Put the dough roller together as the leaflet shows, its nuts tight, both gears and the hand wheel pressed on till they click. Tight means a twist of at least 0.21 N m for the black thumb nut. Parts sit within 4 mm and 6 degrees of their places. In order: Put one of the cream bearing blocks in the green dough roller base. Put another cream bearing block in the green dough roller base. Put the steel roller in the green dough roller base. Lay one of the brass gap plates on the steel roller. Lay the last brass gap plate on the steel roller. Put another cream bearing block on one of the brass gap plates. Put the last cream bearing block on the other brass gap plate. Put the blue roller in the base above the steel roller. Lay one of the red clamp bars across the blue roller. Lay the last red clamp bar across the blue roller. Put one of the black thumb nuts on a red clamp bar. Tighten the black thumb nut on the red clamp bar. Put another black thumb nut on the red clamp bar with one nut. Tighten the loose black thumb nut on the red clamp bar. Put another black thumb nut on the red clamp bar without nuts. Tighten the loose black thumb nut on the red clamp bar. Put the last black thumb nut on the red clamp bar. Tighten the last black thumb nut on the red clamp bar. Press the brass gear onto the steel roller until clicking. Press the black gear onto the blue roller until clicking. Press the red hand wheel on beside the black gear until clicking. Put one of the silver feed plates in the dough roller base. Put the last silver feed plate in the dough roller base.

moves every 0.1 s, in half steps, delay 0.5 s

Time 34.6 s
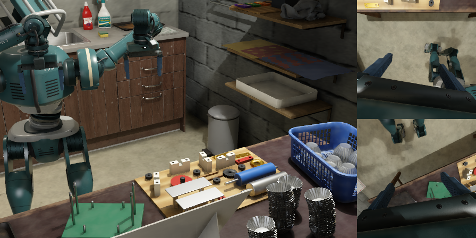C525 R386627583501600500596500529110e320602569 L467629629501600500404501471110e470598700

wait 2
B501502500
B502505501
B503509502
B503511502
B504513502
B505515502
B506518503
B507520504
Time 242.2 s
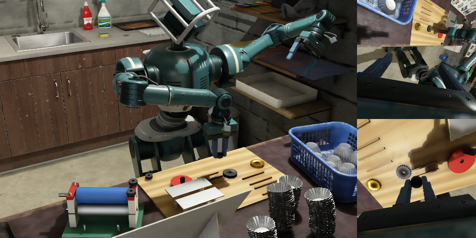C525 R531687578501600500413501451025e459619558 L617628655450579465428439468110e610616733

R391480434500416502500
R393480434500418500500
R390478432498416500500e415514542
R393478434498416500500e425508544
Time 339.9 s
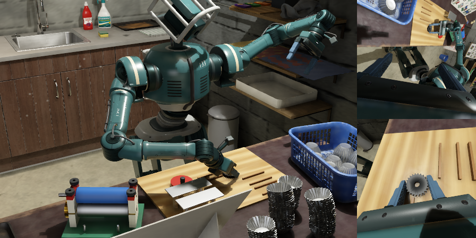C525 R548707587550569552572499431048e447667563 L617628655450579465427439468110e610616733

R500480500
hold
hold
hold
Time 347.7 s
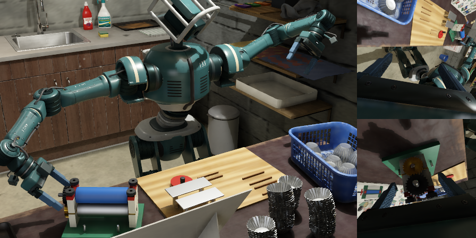C525 R415687518569572504500494600098e387639589 L617628655450579465427439468110e610616733

R533438520477474498500
R569460539458450494500
R586486550447438492500
R586506550445436491500
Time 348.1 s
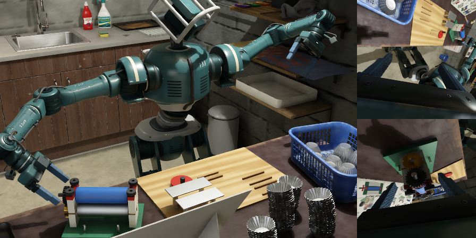C525 R413681518569572504500495600098e387638589 L617628655450579465427439468110e610616733

R580518545443438489500
R578522543442438487500
R574522542442438487500
R572524543442438487500
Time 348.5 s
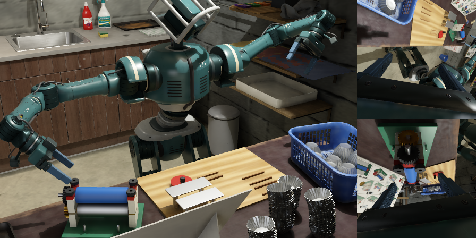C525 R422669523569572506475516596098e384636593 L617628655450579465427439468110e610616733

R569526541442438487500
R567524538442440487500
R567524538442440485500
R567524538442442483500
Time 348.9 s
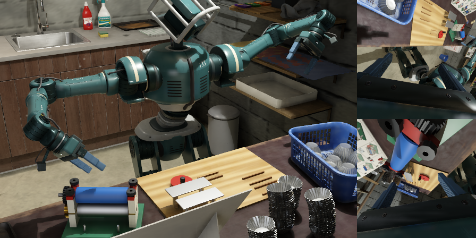C525 R441673534572569510438557554098e380633600 L617628655450579465427439468110e610616733

R565524540442442483500
R567524540440442484500
R569524539439442482500
R569524539439444482500
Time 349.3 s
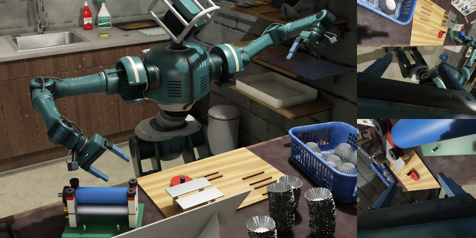C525 R456679542573567514433574493098e380634600 L617628655450579465427439468110e610616733

R571526541439444482500
R574526542439444480500
R579528545438444478500
R579528545441448479500e527520460
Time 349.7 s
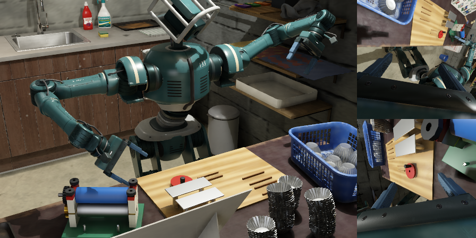C525 R469683550575564517454568443098e381635598 L617628655450579465427439468110e610616733

R576526544447454482500
R564520536458464484500
R537514523476480491500
hold
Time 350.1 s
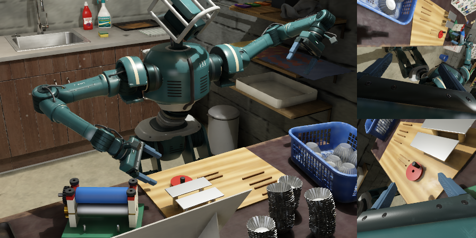C525 R484689559576562521496537407098e384638593 L617628655450579465427439468110e610616733

R500500500
hold
hold
hold
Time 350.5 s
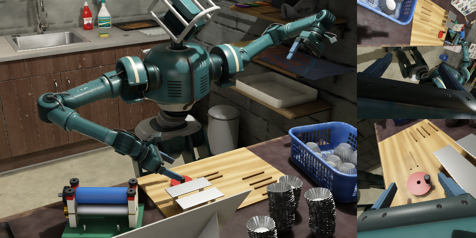C525 R499694568577559523528501404098e390643585 L617628655450579465427439467110e610616733

R507524503
R515546505
R520554506
R517550505
R513538504
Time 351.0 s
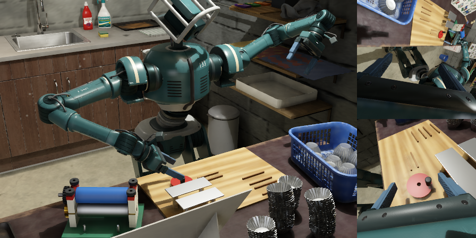C525 R500694568577559523529499404098e391644584 L617628655450579465427439468110e610616733

R509526502
R504514501
hold
hold
